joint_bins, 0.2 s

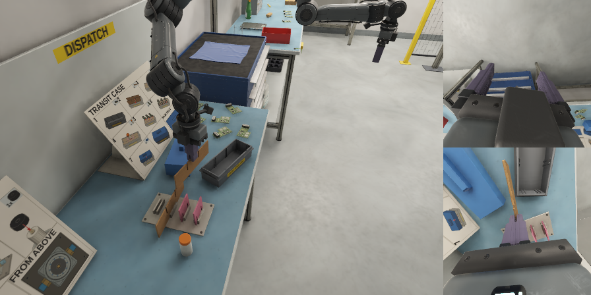R joints -46 24 49 88 -69 -39 117, 49 -594 130, 1 0 -100, 100 5 1, 3. L joints 7 3 12 93 9 -101 -22, 461 363 217, 0 0 -100, 0 -100 0, 94. Torso joints 738. Base. Camera 465 -1112 708, -39 66 -64, 86 51 -1

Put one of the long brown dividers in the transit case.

128 113 123 151 127 114 148 1 128 128 128 128 128 128 128 255 128 128 128 128
